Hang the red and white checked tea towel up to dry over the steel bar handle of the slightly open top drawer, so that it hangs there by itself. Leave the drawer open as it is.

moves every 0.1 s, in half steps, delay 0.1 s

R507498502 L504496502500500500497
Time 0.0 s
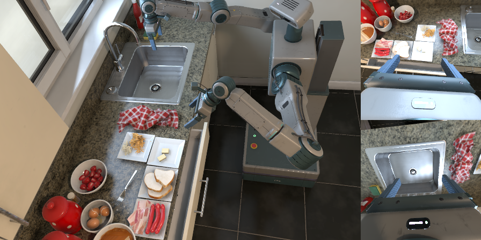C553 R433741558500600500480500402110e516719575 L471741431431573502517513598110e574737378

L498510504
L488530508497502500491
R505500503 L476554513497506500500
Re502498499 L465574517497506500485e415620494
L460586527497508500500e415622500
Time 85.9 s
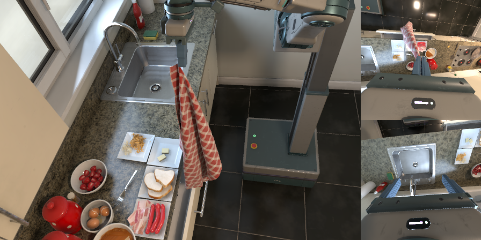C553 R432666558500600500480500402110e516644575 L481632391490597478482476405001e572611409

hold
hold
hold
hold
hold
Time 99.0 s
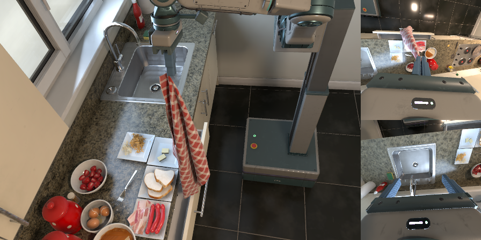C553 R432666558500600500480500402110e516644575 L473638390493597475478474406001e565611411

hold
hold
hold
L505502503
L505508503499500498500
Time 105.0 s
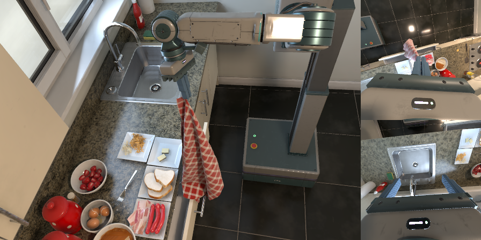C553 R432666558500600500480500402110e516644575 L480668393512593466451476416001e563622400

hold
hold
hold
hold
hold
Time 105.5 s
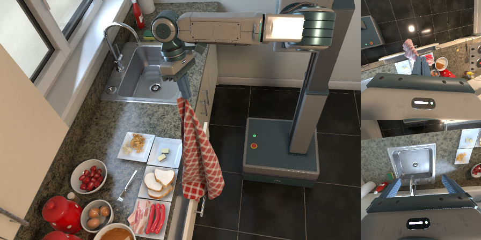C553 R432666558500600500480500402110e516644575 L480668393512593466451476416001e563622400

L507492502500498503500
L510486499
L516476497500496506500
L520466493499496508500
L526458490499494511500
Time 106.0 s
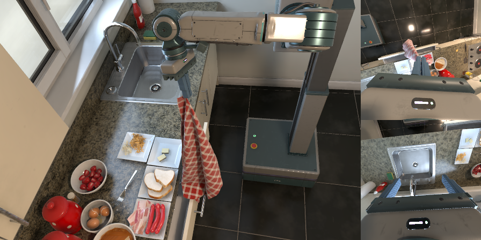C553 R432666558500600500480500402110e516644575 L481666393511594467453475415001e565623399

L528452489501494513500
L529454488501494513500
L528456489501496513500
L525462489501496513500
L523466490502496514500
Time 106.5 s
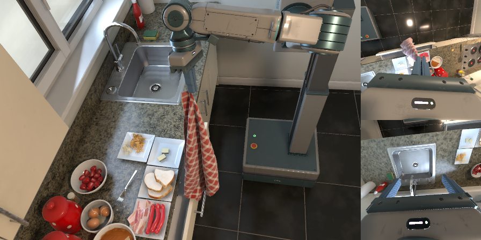C553 R433666558500600500480500402110e516644575 L486657390503594467459471414001e572624397

L521472490502498514500
L521474490502498514500
L516478491502500514500
L513484494502500511500
hold
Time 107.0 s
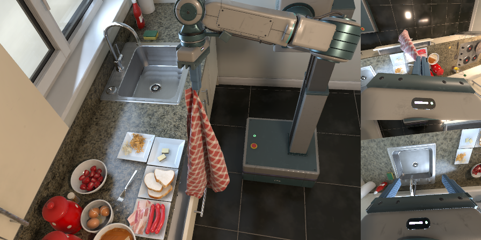C553 R432666558500600500480500402110e516644575 L489653388495595469462469413001e577628394

L507494502501500504500
hold
hold
hold
hold
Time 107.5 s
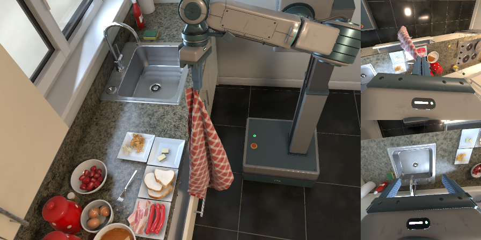C553 R432666558500600500480500402110e516644575 L489652388493595469463469412001e579629392

hold
L504496502
hold
L503496503
hold
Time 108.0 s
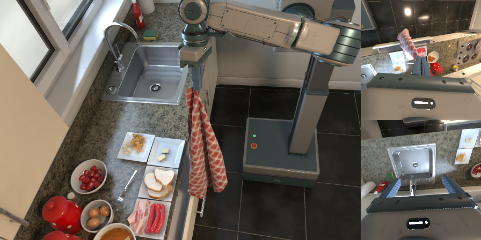C553 R433666558500600500480500402110e516644575 L489652387493595469463469412001e579629392

hold
hold
hold
hold
hold
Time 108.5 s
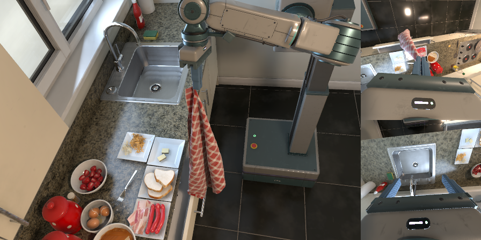C553 R432666558500600500480500402110e516644575 L489652388493595469463469412001e579629392

hold
hold
hold
hold
hold
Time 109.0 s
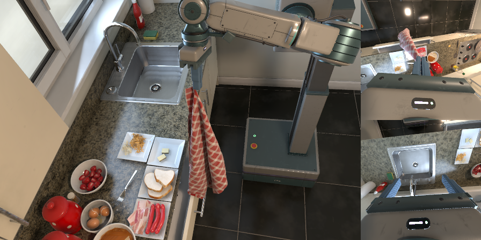C553 R432666558500600500480500402110e516644575 L489652388493595469463469412001e579629392

hold
hold
hold
hold
hold
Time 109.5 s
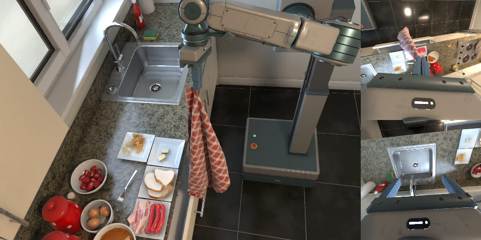C553 R432666558500600500480500402110e516644575 L489652388493595469463469412001e579629392

hold
hold
hold
hold
hold
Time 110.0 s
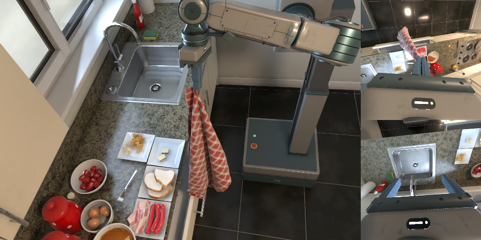C553 R432666558500600500480500402110e516644575 L489652388493595469463469412001e579629392

hold
hold
hold
hold
hold
hold
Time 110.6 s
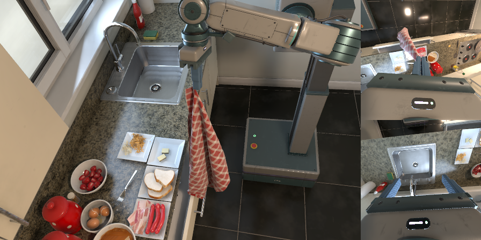C553 R432666558500600500480500402110e516644575 L489652388493595469463469412001e579629392

hold
hold
hold
hold
hold
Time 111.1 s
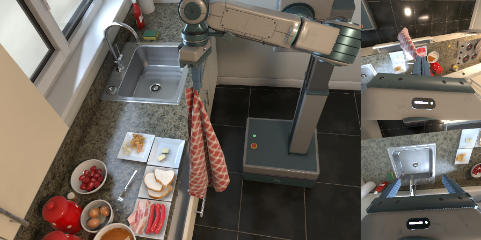C553 R432666558500600500480500402110e516644575 L489652388493595469463469412001e579629392

hold
hold
hold
hold
hold
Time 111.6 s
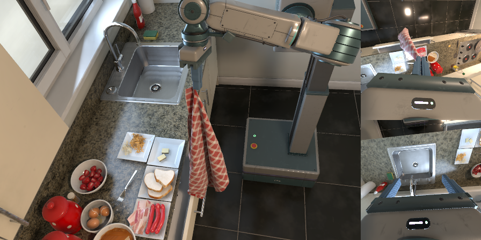C553 R432666558500600500480500402110e516644575 L489652388493595469463469412001e579629392

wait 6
L505492503
L507486502500498503500
L508474501
L508466501500496506500
L510458499499496508500
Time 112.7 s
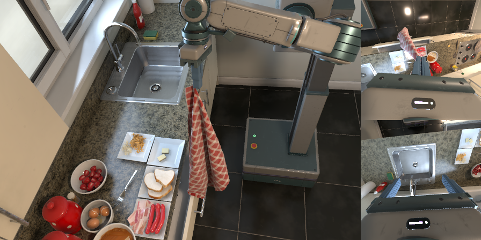C553 R432666558500600500480500402110e516644575 L489650387492595469464468412001e579629393

L513456499499496508500
L514456498499494508500
L517462498501494507500
L517470498
L518476500503498503500
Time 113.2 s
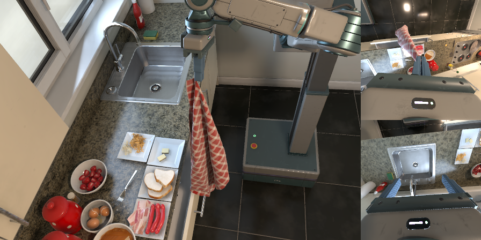C553 R433666558500600500480500402110e516644575 L491643387488594469469467411001e582625396

L516482500503498503500
L513486499504500505500
hold
L507494502
hold
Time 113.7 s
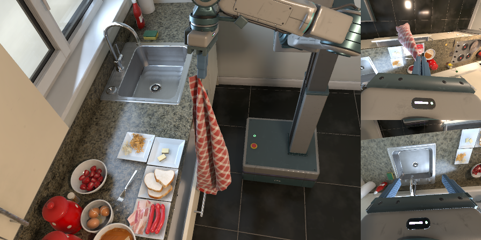C553 R433666558500600500480500402110e516644575 L493640386486595471470468410001e584625395

hold
hold
hold
hold
hold
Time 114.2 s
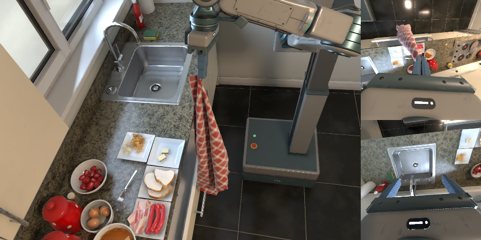C553 R432666558500600500480500402110e516644575 L493640386486595471470468410001e584625395

hold
hold
L503496503
hold
hold
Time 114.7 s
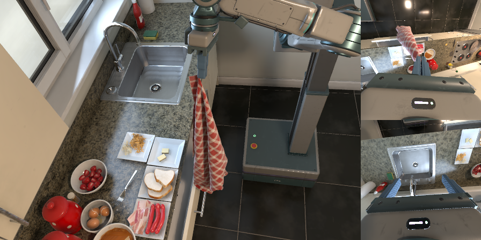C553 R433666558500600500480500402110e516644575 L493640386486595471470468410001e584625395

hold
hold
hold
hold
hold
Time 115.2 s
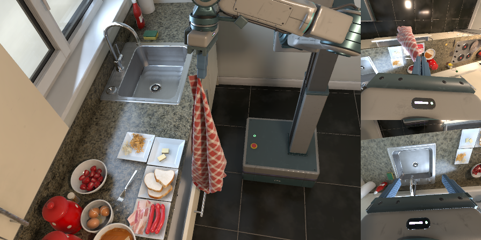C553 R432666558500600500480500402110e516644575 L493640386486595471470468410001e584625395

hold
hold
hold
hold
hold
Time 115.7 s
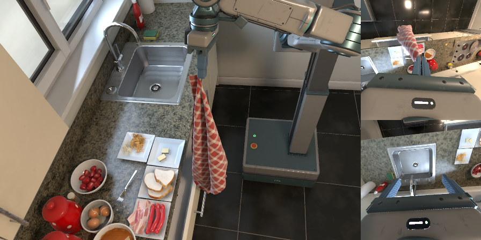C553 R432666558500600500480500402110e516644575 L493640386486595471470468410001e584625395

hold
hold
hold
hold
hold
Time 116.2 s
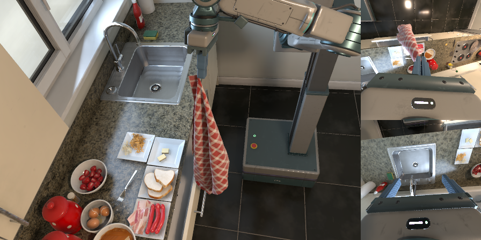C553 R433666558500600500480500402110e516644575 L493640386486595471470468410001e584625395

hold
hold
hold
hold
hold
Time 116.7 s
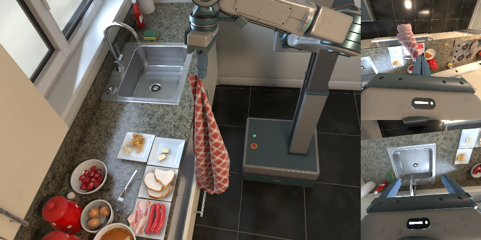C553 R432666558500600500480500402110e516644575 L493640386486595471470468410001e584625395

hold
hold
hold
hold
hold
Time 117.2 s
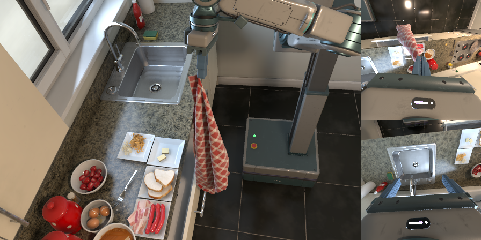C553 R432666558500600500480500402110e516644575 L493640386486595471470468410001e584625395

hold
hold
L505498503
L505502503503498500500
L505508503504496499500
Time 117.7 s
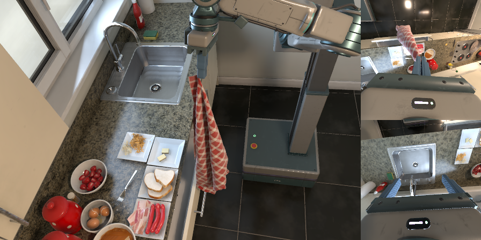C553 R432666558500600500480500402110e516644575 L493640386486595471470468410001e584625395

L504516505510496496500
L504524505513494494500
L504534505518494493500
L504538505521494490500
L504538505521494490500
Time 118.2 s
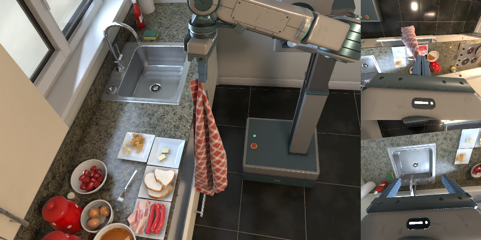C553 R433666558500600500480500402110e516644575 L493645387490597478473476407001e582628393

L504536505521494490500
L500528506518492490500
L498522507518492490500
L494512508515492490500
L489508509513494491500
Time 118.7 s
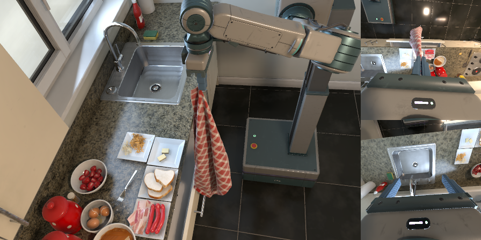C553 R432666557500600500480500402110e516644575 L492653387499600493476493403001e577633390

L485502507511492491500
L482500507509492492500
L480498507506492492500
L480498507506492492500
L478498508505490490500
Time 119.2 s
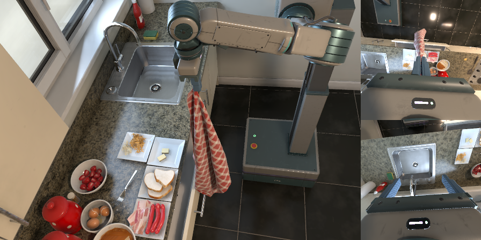C553 R432666558500600500480500402110e516644575 L488653388505600499481500402001e571628394

L478496508503490492500
L477496510503490492500
L477496510503492492500
L478496508503492492500
L478496508502492493500
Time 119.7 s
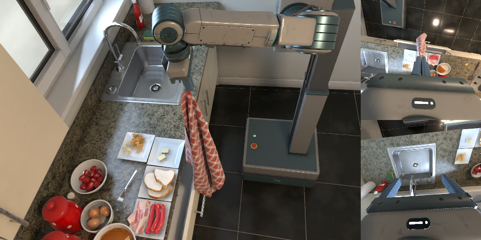C553 R432666558500600500480500402110e516644575 L483653389511599502487504401001e565624398

L478496508503492495500
L481496509502492496500
L485496507502494496500
L491496505500494497500
L495496504
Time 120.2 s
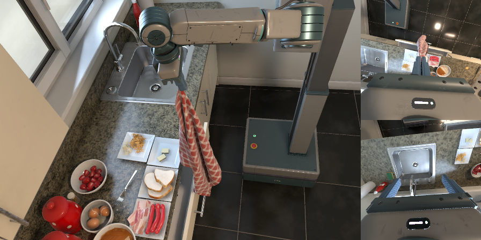C553 R432666558500600500480500402110e516644575 L478653390515599504492506400001e558621403

hold
hold
hold
hold
hold
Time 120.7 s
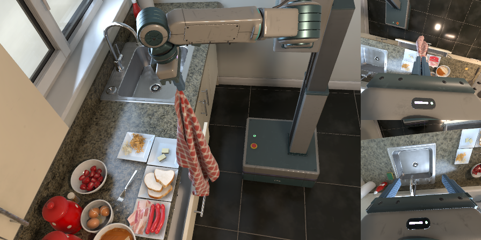C553 R432666558500600500480500402110e516644575 L478653390516599505494506400001e557620404

hold
hold
hold
hold
L505496503502500499500
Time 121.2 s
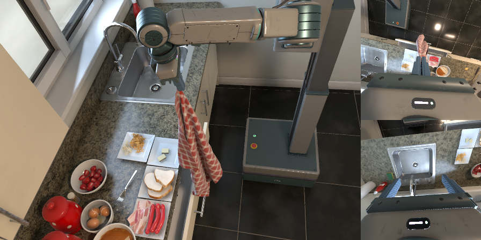C553 R432666558500600500480500402110e516644575 L478653390516599504494506400001e557620404

hold
hold
hold
hold
hold
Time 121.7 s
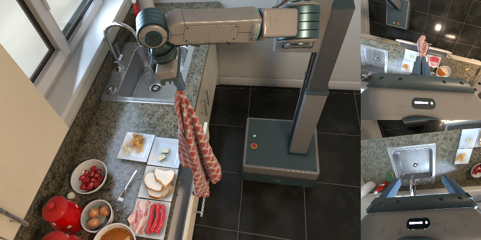C553 R432666558500600500480500402110e516644575 L478653390516599505494506400001e556620404

hold
hold
hold
hold
hold
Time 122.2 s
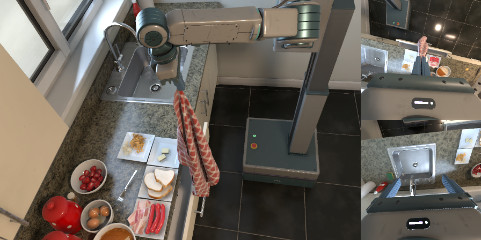C553 R432666558500600500480500402110e516644575 L478653390516599505494506400001e556620404

hold
hold
hold
hold
hold
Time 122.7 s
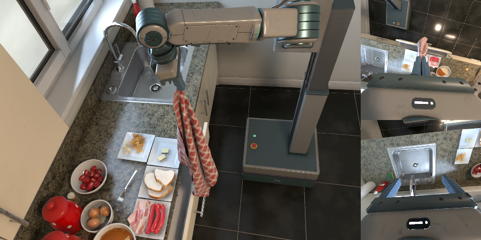C553 R432666558500600500480500402110e516644575 L478653390516599505494506400001e556620404

hold
hold
hold
hold
hold
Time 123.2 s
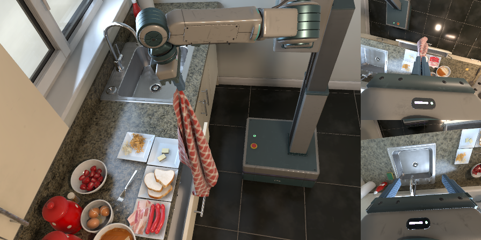C553 R432666558500600500480500402110e516644575 L478653390516599505494506400001e556620404

hold
hold
hold
hold
hold
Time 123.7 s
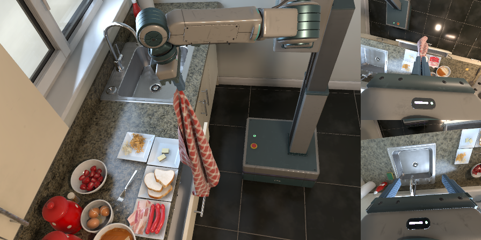C553 R432666558500600500480500402110e516644575 L478653390516599505494506400001e556620404

hold
hold
hold
hold
hold
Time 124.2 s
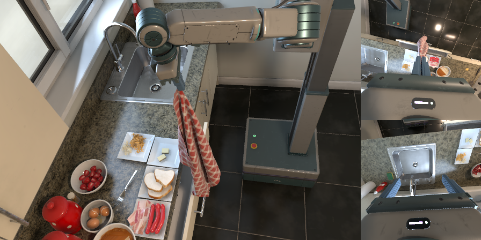C553 R432666558500600500480500402110e516644575 L478653390516599505494506400001e556620404

hold
hold
hold
hold
hold
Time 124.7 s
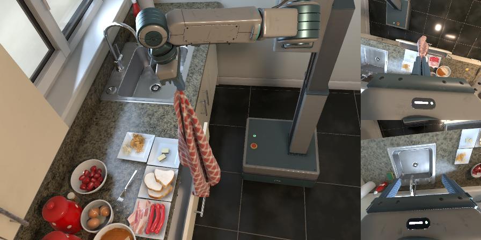C553 R432666558500600500480500402110e516644575 L478653390516599505494506400001e556620404

hold
hold
hold
hold
hold
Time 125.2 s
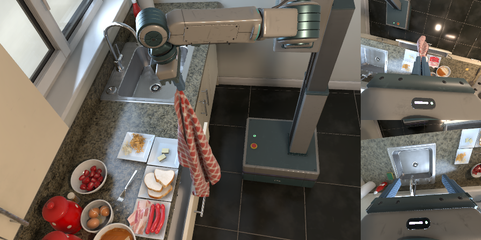C553 R432666558500600500480500402110e516644575 L478653390516599505494506400001e556620404

hold
hold
hold
hold
hold
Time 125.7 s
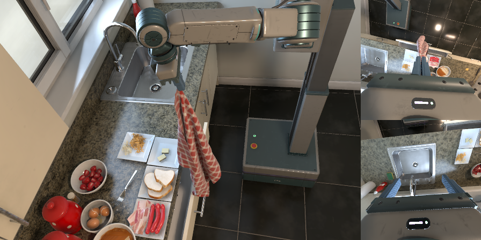C553 R432666558500600500480500402110e516644575 L478653390516599505494506400001e556620404

hold
hold
hold
hold
hold
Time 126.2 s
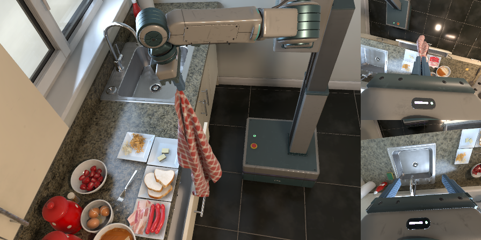C553 R432666558500600500480500402110e516644575 L478653390516599505494506400001e556620404

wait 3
L504492502500500503500
L506488500498498504500
L508478501498498507500
L511470501498498507500
L511462501499498508500
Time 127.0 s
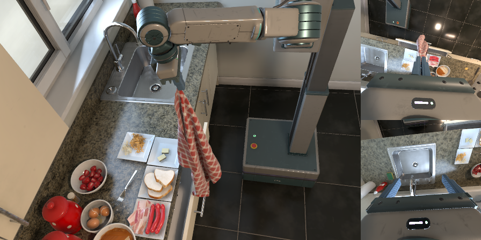C553 R432666558500600500480500402110e516644575 L478652390515599505494506400001e557620404

L511460501499498508500
L510458499499496508500
L510460499498496507500
L507462499498496507500
L506464500495496507500
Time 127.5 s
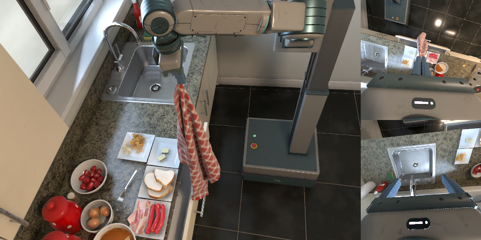C553 R432666558500600500480500402110e516644575 L479645389509600504496505400001e560617406

L506466500495496507500
L506470500
L506476500495498504500
L504482502497498503500
L504488502
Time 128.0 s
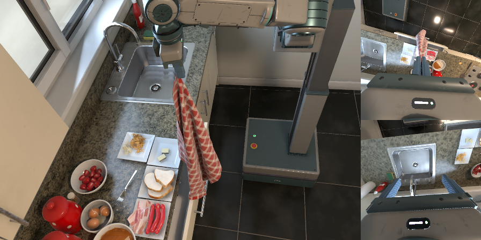C553 R432666558500600500480500402110e516644575 L480639389505600502498502400001e561615407

hold
hold
hold
hold
hold
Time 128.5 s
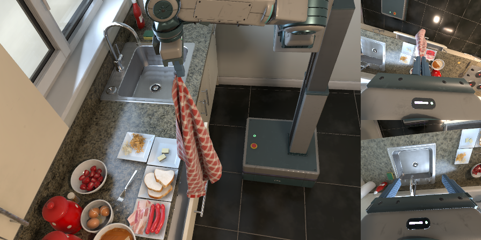C553 R432666558500600500480500402110e516644575 L479638389505600501499501400001e561615408

hold
hold
hold
hold
hold
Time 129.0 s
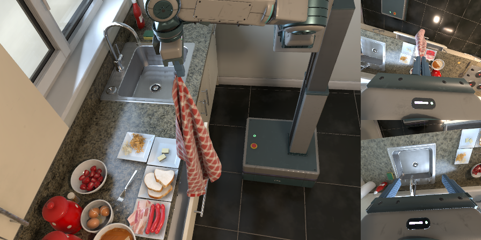C553 R432666558500600500480500402110e516644575 L480638389504600501499501400001e561615408

hold
hold
hold
hold
hold
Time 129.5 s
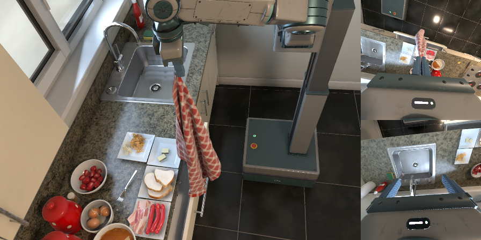C553 R432666558500600500480500402110e516644575 L479638389505600501499501400001e561615408

hold
hold
hold
hold
hold
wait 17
